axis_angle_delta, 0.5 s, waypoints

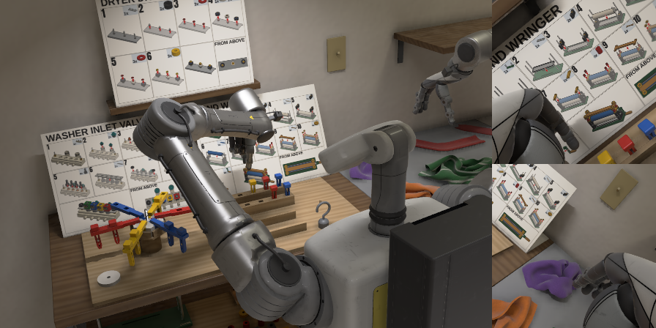R 460 -514 250, 0 0 -100, 100 0 0, 104, tips 9 -10 133, 25 112 135, 7 113 135, -11 113 131. L 694 -32 152, -1 0 -100, -98 19 1, 14, tips 15 -29 134, 16 -72 136, 7 -47 80, -11 -44 71. Base. Camera -627 596 826, 82 -39 -42, -46 -89 -8

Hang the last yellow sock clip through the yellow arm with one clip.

right position: 0.0 0.1 0.1; rotation: -0.39 -0.91 0.14 0.4
left position: 1.0 -1.6 -1.4; rotation: -0.04 -0.15 0.99 3.5; gripper: 1.4; thumb: 0.0 0.0 0.0; index: 0.0 0.0 0.0; middle: -0.1 0.0 -0.1; ring: 0.0 0.0 0.0
base: 0.0 0.0 0.0
